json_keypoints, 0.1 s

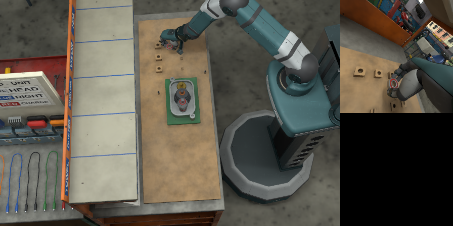R 481 -397 100, 0 -1 -100, 71 -70 1, 28, tips 15 25 124, 24 68 125, 7 69 125. Camera 603 628 1827, -3 -37 -93, -98 19 -4
{"arm": {"points": [480.7, -396.6, 219.6, 463.8, -380.4, 99.5, 498.1, -414.2, 99.7], "thumb": [15.1, 25.0, 124.1], "index": [24.1, 67.6, 125.1], "middle": [6.5, 68.8, 125.2]}}

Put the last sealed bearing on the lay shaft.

{"arm": {"points": [479.5, -337.9, 233.5, 465.9, -327.7, 113.5, 491.5, -349.2, 113.4], "thumb": [16.0, 34.6, 122.2], "index": [23.3, 62.8, 124.1], "middle": [6.4, 63.9, 123.8]}}
